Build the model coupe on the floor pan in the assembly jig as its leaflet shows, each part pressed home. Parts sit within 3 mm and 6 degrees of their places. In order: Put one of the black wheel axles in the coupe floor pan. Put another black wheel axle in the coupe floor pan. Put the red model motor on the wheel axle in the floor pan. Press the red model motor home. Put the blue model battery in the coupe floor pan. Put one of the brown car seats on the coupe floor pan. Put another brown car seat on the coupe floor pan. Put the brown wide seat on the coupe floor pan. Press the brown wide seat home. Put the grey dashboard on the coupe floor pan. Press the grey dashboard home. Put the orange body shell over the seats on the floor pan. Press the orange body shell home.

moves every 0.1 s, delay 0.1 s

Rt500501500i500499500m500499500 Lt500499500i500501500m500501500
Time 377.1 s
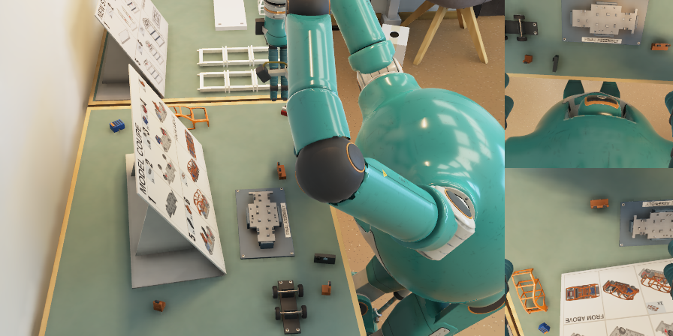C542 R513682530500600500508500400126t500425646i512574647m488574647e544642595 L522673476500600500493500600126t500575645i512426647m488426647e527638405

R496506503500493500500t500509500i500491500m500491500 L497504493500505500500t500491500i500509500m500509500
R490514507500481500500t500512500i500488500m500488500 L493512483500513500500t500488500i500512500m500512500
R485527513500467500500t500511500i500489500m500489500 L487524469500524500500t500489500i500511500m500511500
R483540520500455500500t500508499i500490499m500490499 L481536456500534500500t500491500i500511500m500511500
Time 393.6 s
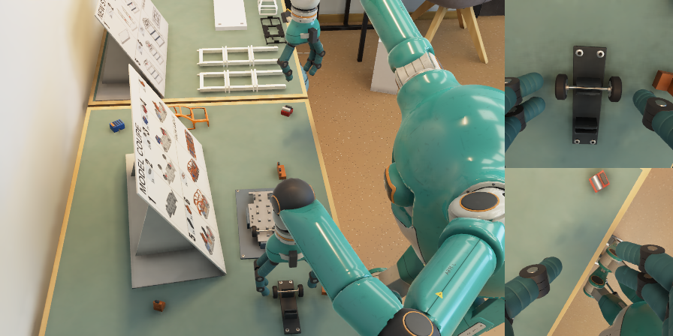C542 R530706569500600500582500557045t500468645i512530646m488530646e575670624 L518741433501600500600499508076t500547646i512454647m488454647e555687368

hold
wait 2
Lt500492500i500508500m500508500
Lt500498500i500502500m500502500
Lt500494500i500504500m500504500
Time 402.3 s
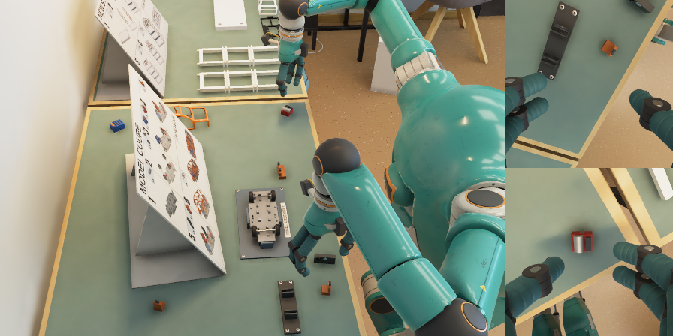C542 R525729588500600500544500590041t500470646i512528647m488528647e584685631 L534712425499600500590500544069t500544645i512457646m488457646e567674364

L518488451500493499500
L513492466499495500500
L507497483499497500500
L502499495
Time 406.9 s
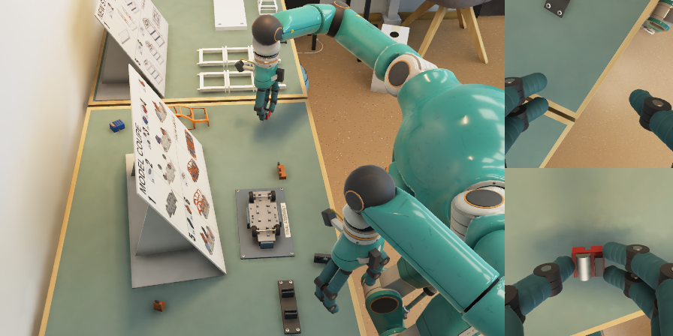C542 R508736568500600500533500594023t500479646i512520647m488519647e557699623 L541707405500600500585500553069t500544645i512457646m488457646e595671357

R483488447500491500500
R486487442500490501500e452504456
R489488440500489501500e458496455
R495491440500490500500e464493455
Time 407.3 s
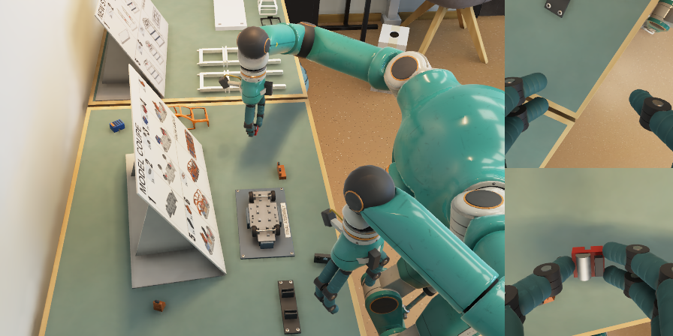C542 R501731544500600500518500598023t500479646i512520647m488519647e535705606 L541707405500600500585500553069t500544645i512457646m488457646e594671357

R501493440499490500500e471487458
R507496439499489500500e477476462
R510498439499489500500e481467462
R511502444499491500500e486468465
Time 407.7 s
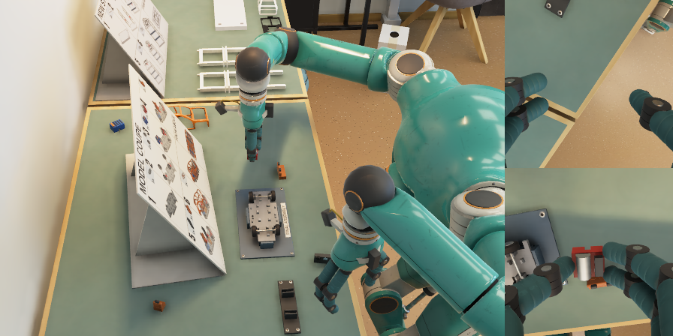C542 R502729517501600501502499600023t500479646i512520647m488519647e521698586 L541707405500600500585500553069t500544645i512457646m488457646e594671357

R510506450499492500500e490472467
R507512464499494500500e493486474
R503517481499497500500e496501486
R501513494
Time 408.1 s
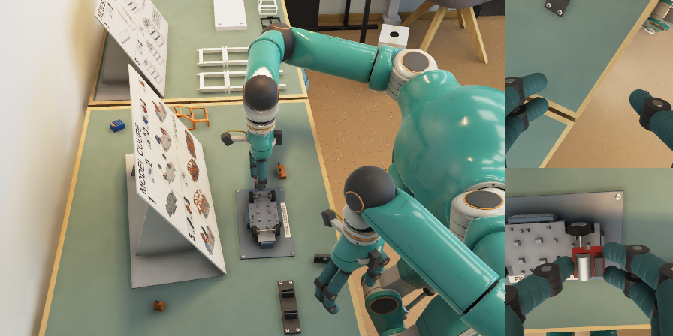C542 R505733498500600501491499600023t500479646i512520647m488519647e516687571 L541707405500600500585500553069t500544645i512457646m488457646e594671357

R500505499
R500501500
hold
hold
R501502500500500501500
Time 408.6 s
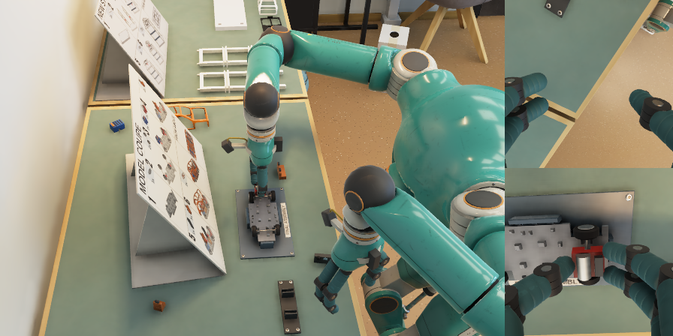C542 R505735497500600500491500600023t500479646i512520647m488519647e515688570 L541707405500600500585500553069t500544645i512457646m488457646e594671357

R503505499500501502500
R503507499
R502508500
R500506500
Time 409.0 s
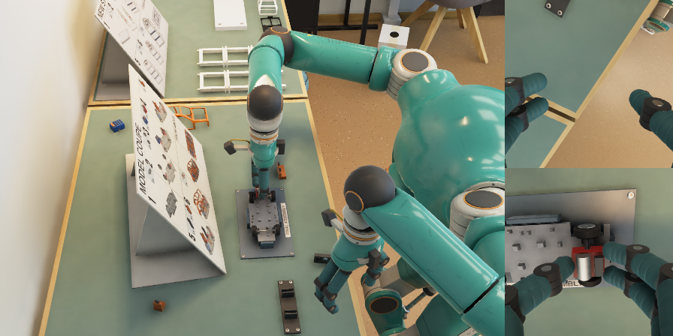C542 R506737497499600500492500600023t500479646i512520647m488519647e515689570 L541707405500600500585500553069t500544645i512457646m488457646e595671357

R500504500
R500503500
R500503500
R500503500
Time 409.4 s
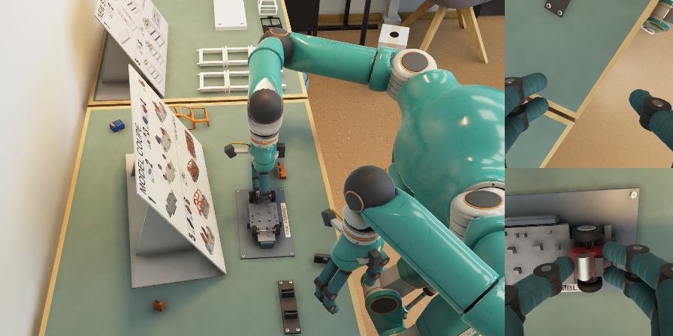C542 R506739497499600500492500600023t500479646i512520647m488519647e515690571 L541707405500600500585500553069t500544645i512457646m488457646e594671357

R500504500
hold
hold
Rt500506499
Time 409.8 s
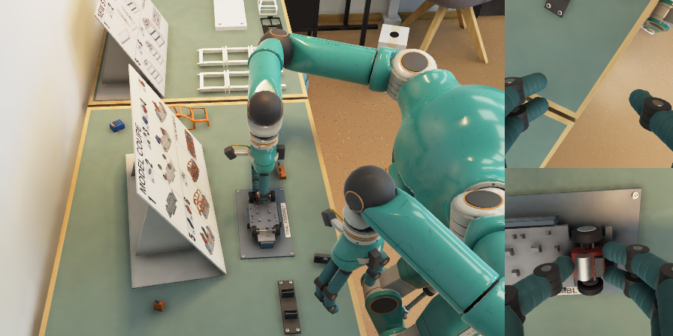C542 R506740497499600500492500600023t500479646i512519647m488519647e515691571 L541707405500600500585500553069t500544645i512457646m488457646e595671357

Rt500502499i500498499m500498499
Rt500499500i500501500m500501500
Rt500498500i500502500m500502500
Rt500497500i500503500m500503500
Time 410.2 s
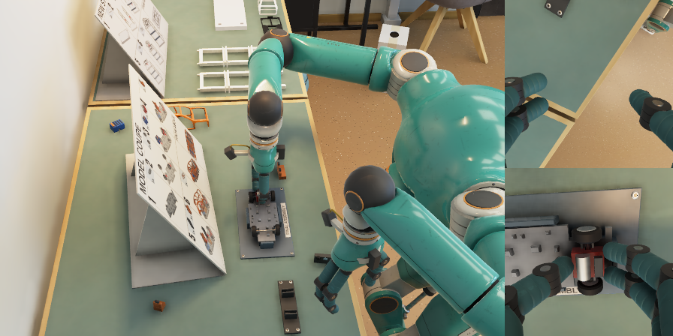C542 R506740497499600500492500600025t500478646i512520647m488520647e515691571 L541707405500600500585500553069t500544645i512457646m488457646e594671357

Rt500496500i500504500m500504500
Rt500496500i500505500m500505500
hold
Ri500502500m500502500
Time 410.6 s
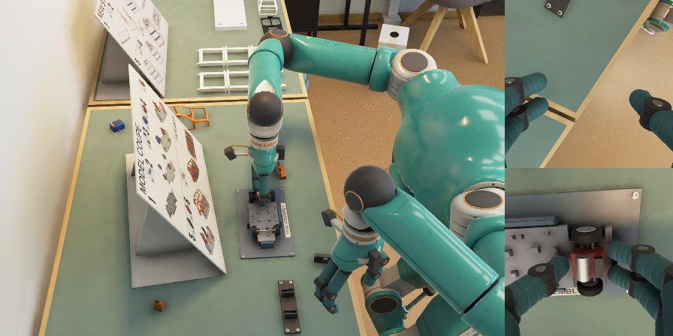C542 R506740497499600500492500600033t500474646i512524647m488524647e515691571 L541707405500600500585500553069t500544645i512457646m488457646e594671357

hold
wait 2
R500488500500500499500
R500477502
R500481506
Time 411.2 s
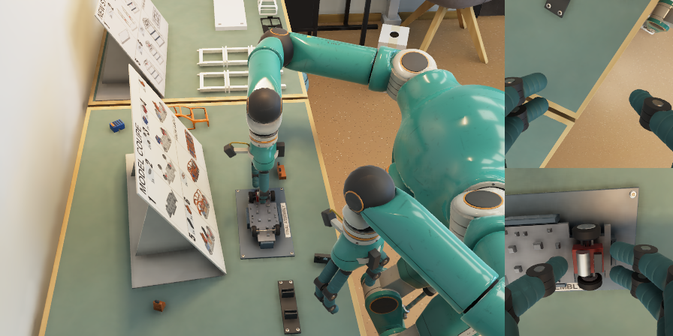C542 R506737497500600500492500600035t500473646i512526647m488526647e515690571 L541707405500600500585500553069t500544645i512457646m488457646e594671357

R499491511
R498499513
R499504511
R500506506
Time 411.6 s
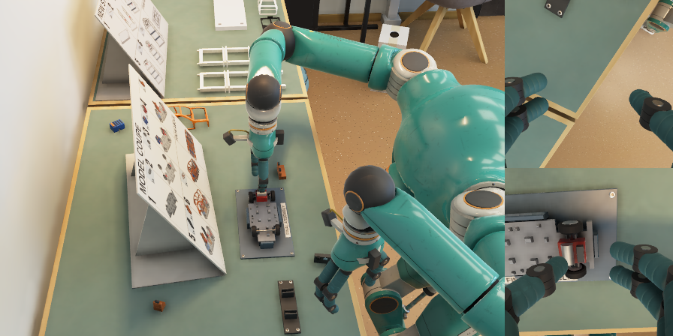C542 R506734502500600500492500600035t500473646i512526647m488526647e516688574 L541707405500600500585500553069t500544645i512457646m488457646e595671357

R500507502
R499509501
R499510501
R500512502
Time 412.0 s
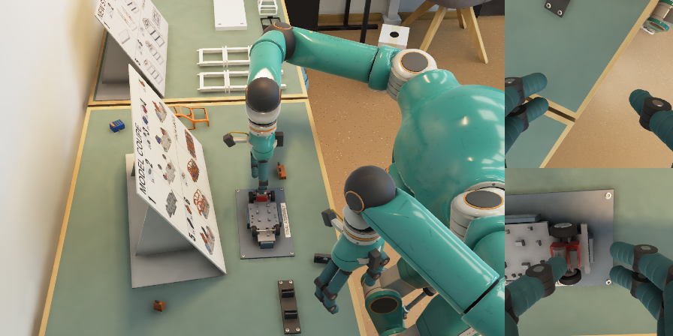C542 R506736502499600499492501600036t500473646i512526647m488526647e517689576 L541707405500600500585500553069t500544645i512457646m488457646e595671357

R500514502t500501500
Rt500502500
R499510503
R500502503
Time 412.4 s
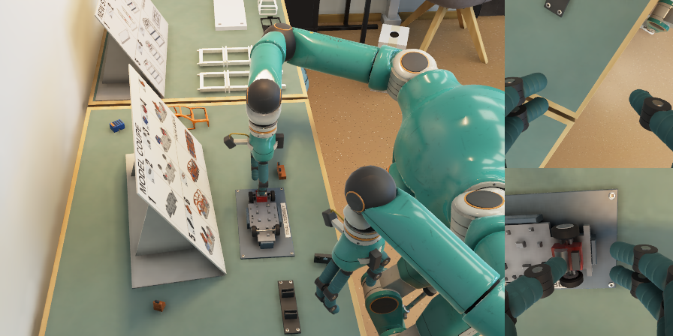C542 R506737502499600497492502600036t500473645i512526647m488526647e517690577 L542707405500600500585500553069t500544645i512457646m488457646e595671357

R500493503
R500486501
R500482500
R500488499501500500500
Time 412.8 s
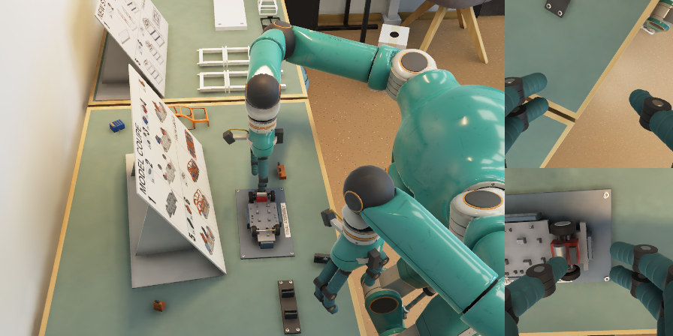C542 R506733503500600500492500600035t500474645i512526647m488526647e517688576 L541707405500600500585500553069t500544645i512457646m488457646e594671357

R500496500
hold
Rt500499500
R499500502500501500500t500496500i500503500m500504500
R495498512500505500500t500494500i500505500m500505500
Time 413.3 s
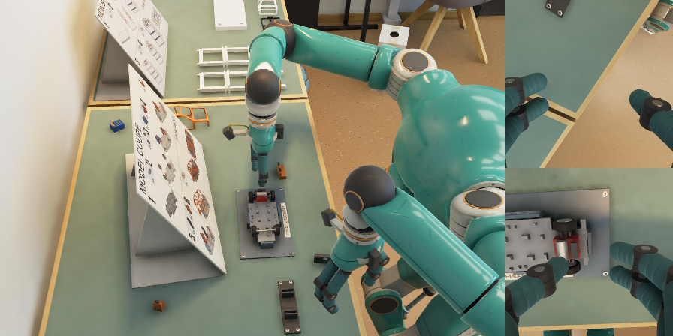C542 R506731503500600500492500600035t500474645i512526647m488526647e517687575 L541707405500600500585500553069t500544645i512457646m488457646e594671357

R489497525500510500500
R483497541500516500500
R478498553500522500500e520495540
R475499558500524500500e524495542
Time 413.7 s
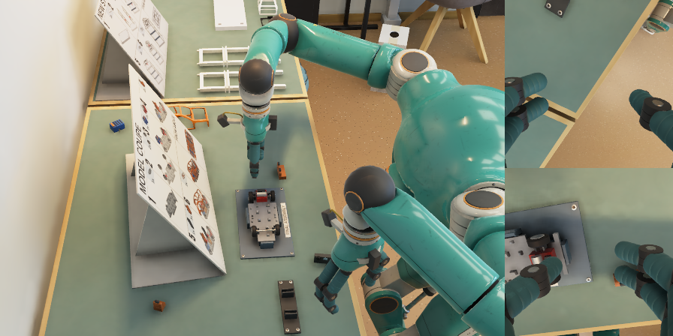C542 R501730514500600500507500600045t500468646i512530647m488530647e520686584 L541707405500600500585500553069t500544645i512457646m488457646e595671357

R475500559500524499500e524498537
R475500559500524499500e523497531
R475499559500524500500
R475500559501524501500
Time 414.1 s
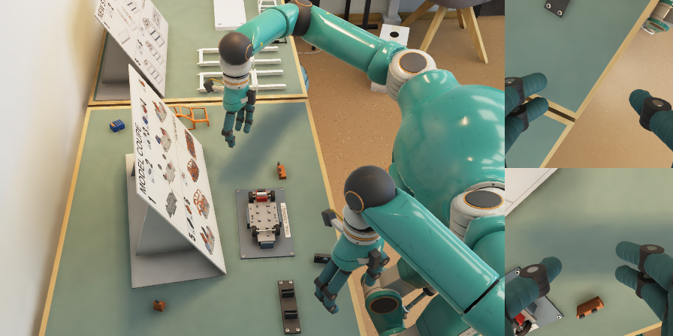C542 R490729540501600500543500590045t500468645i512531647m488530647e531684601 L541707405500600500585500553069t500544645i512457646m488457646e595671357

R475501559501524500500
R475500559500524500500
R475500559500524500500
R475500558501524501500
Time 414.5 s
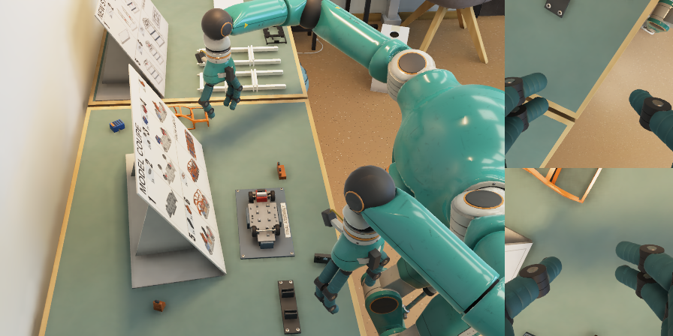C542 R479730566501600499573500568045t500468645i512531647m488530647e539684609 L541707405500600500585500553069t500544645i512457646m488457646e595671357

R476501556501523500500
R481501545501518500500
R486500531501513500500
R493500515501507501500
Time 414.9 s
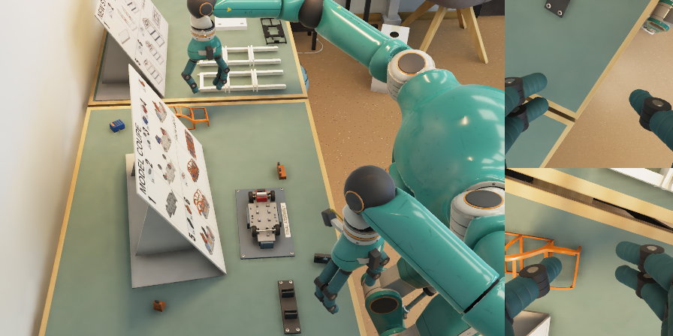C542 R469730590501600499591499541046t500468645i512531647m488530647e539685610 L541707405500600500585500553069t500544645i512457646m488457646e595671357

R498500504
hold
hold
hold
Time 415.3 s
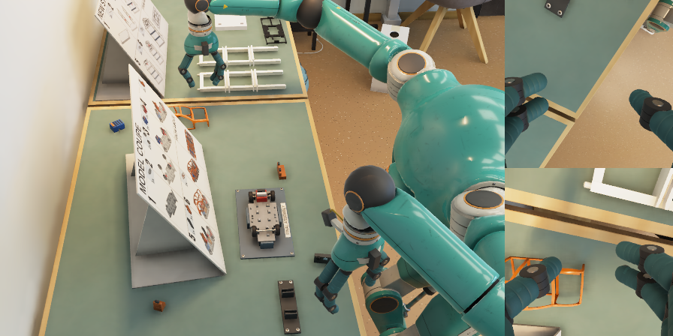C542 R467730594500600500594500535046t500468645i512531647m488530647e539685609 L541707405500600500585500553069t500544645i512457646m488457646e595671357

B503496505
B508490513
B513484522
B518478530
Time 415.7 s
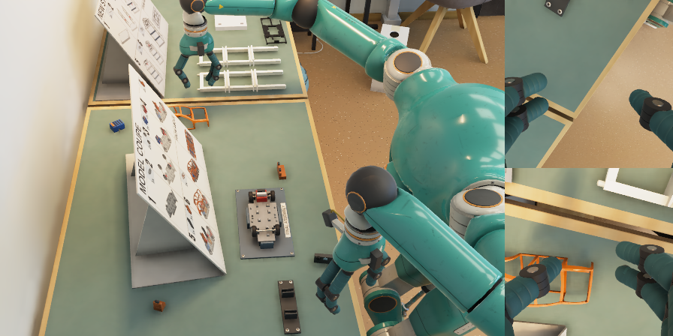C542 R463729592500600500593500537046t500468645i512531647m488530647e535685610 L542707406500600500584500555069t500544645i512457646m488457646e595671358

B522473537
B525470541
B527468543
B527468543
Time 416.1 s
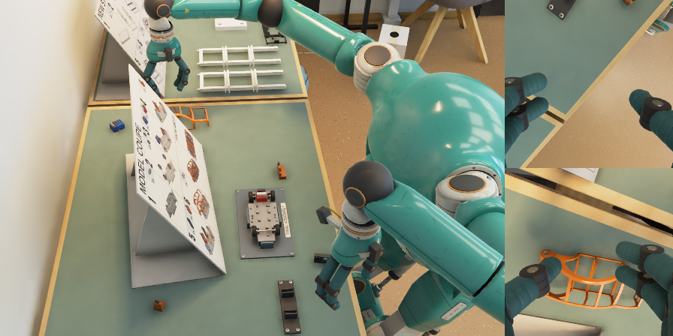C542 R441729585500600500588500548046t500468645i512531647m488530647e513685610 L541707408500600500577500564069t500544645i512457646m488457646e600671367

B525470542
B523473538
B519476532
B515481525
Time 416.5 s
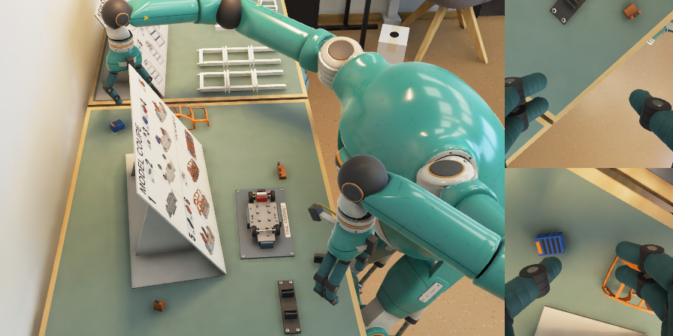C542 R419730574500600500581500558046t500468645i512531647m488530647e486685608 L540707411500600500568500573069t500544645i512457646m488457646e604671377

B510488517
hold
hold
hold
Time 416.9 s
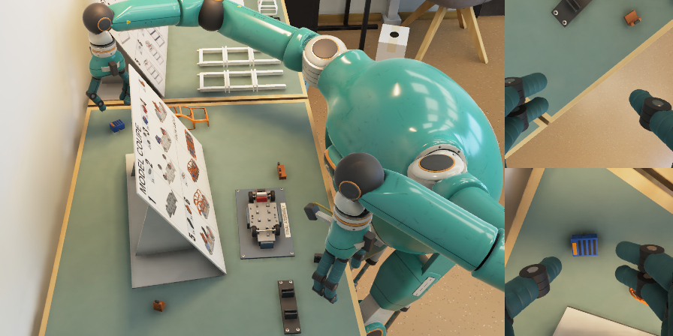C542 R411730569500600500579500562046t500468645i512531647m488530647e475685606 L539707412500600500565500576069t500544645i512457646m488457646e605671382

hold
hold
hold
hold
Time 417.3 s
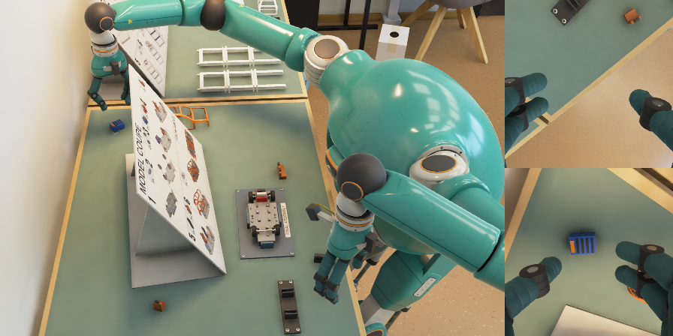C542 R412730569500600500579500562046t500468645i512531647m488530647e476685606 L539707412500600500565500576069t500544645i512457646m488457646e605671382

R500509497
R498520494500499500500
R498528494
R499531495500499500500
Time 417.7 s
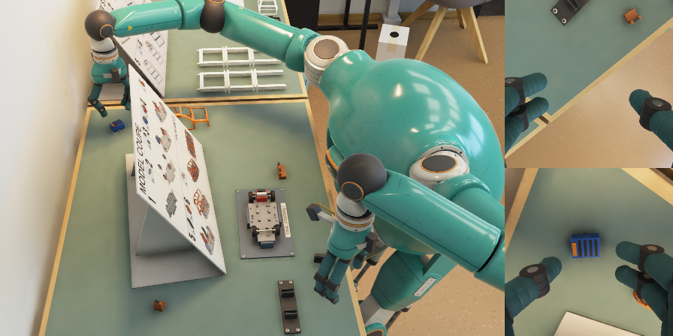C542 R411735568500600500578500562046t500468645i512531647m488530647e475686606 L539707412500600500565500576069t500544645i512457646m488457646e605671382

R499526497
R500518499
R500509500
R500503501
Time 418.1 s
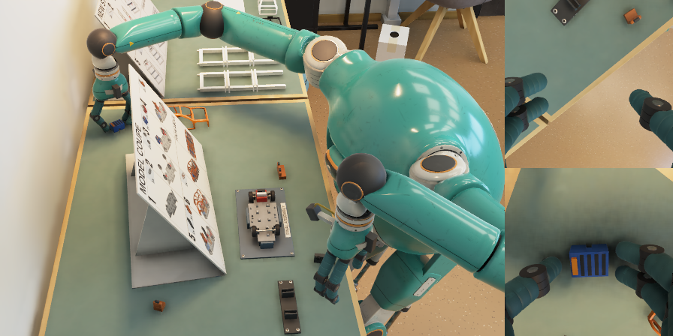C542 R411745567500600500578500563046t500468645i512531647m488530647e475691606 L539707412500600500565500576069t500544645i512457646m488457646e605671382

hold
hold
Rt500504500i500495500m500495500
Rt500512500i500487500m500488500
Rt500512500
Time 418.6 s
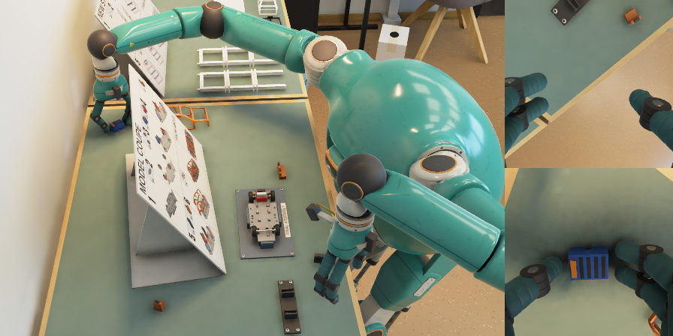C542 R411746567500600500578500563042t500469646i512529647m488529647e475691606 L539707412500600500565500576069t500544645i512457646m488457646e605671382

Rt500503499i500497499m500497499
Rt500505498i500496498m500496498
hold
R500498500t500506499i500495499m500495499
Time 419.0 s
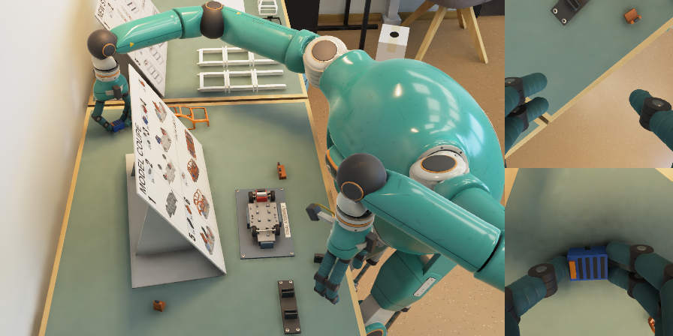C542 R411746567500600500578500563029t500476645i512522646m488522646e475691606 L539707412500600500565500576069t500544645i512457646m488457646e605671382

R500486500
R503472501500498500500
R515460504500489500500
R531455509500479500500
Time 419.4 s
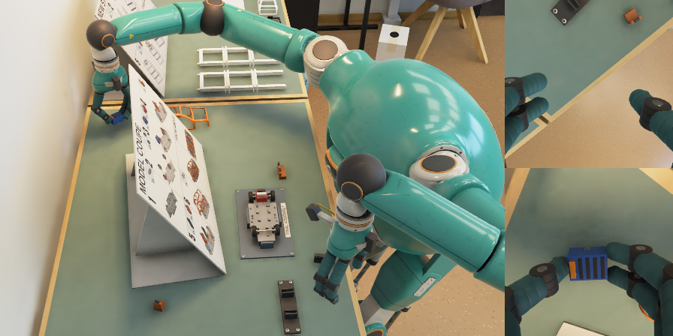C542 R413737567500600500576500565028t500476645i512522647m488522647e475689606 L539707412500600500565500576069t500544645i512457646m488457646e605671382

R547468515500467500500
R559485518500458500500
R565496520500454500500
R566499518500453499500
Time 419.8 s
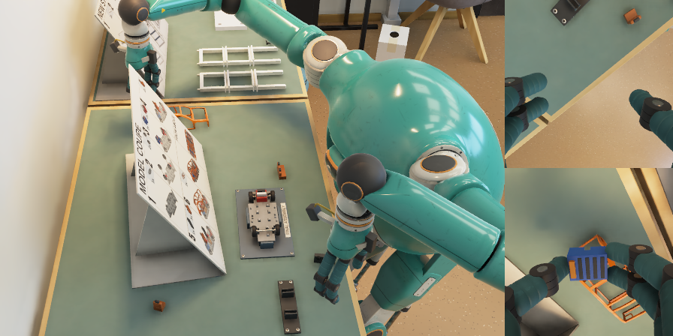C542 R434726574499600500532500595028t500476645i512522647m488522647e487681620 L539707412500600500565500576069t500544645i512457646m488457646e605671382

R562501510500454499500
R556501499500455499500
R548501487500456499500
R541501476500456499500
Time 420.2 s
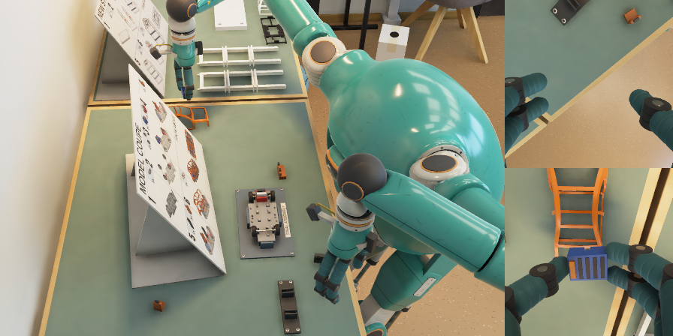C542 R460726576499600500464499593028t500476645i512522647m488522647e508672633 L539707412500600500565500576069t500544645i512457646m488457646e605671382

R535501461500455499500
R530500449500454499500
R527500441500454499500e448517469
R525501437499454499500e443516456
